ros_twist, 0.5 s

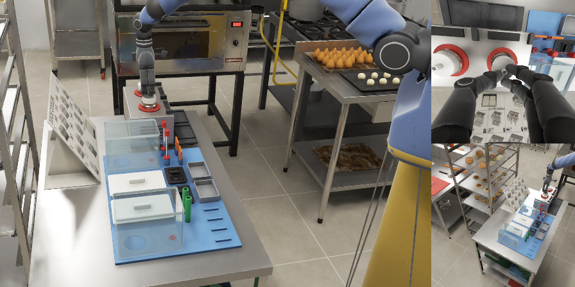R 208 -1100 224, 3 7 -100, 69 72 7, 0, tips 0 -11 176, 15 14 179, -15 5 176. Base. Camera 1535 -42 1000, -75 -42 -51, -51 86 6

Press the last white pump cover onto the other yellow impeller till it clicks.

twist: {linear: {x: 0.000, y: 0.002, z: -0.012}, angular: {x: 0.00, y: 0.00, z: 0.00}}
gripper: {position: 0.000}
thumb: {thumb_x: 0.000, thumb_y: 0.000, thumb_z: 0.000}
index: {index_x: 0.000, index_y: 0.000, index_z: 0.000}
middle: {middle_x: 0.000, middle_y: 0.000, middle_z: 0.000}
cmd_vel: {linear: {x: 0.000, y: 0.000}, angular: {z: 0.000}}
